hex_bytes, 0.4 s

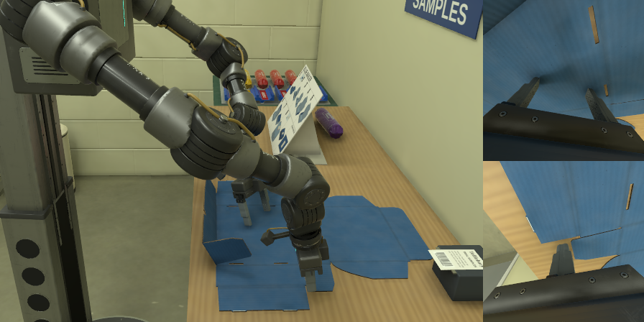R 177 724 870, 17 98 1, -3 -1 100, 0. L 65 740 1199, 26 95 -18, 57 0 82, 90. Base. Camera 757, 1 43 90, 100 -3 0

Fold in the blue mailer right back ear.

7BB7D887B800800800FF88008008008008008002E9800800800
